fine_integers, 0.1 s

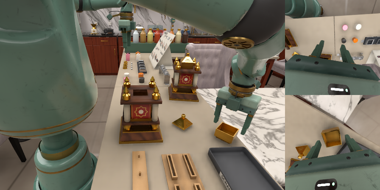R 553 -218 59, 0 0 -100, 37 -93 0, 78. L 364 332 250, 0 0 -100, 57 82 0, 54. Base. Camera 104 -507 386, 35 82 -44, 92 -38 2
55276,-21777,5939,30824,5974,45,7816,36442,33214,25029,9439,29958,-46,5359,0,0,0

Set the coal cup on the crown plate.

55243,-21734,4295,30821,5970,58,6816,36439,33212,25031,9440,29957,-46,5359,13,-2,-2
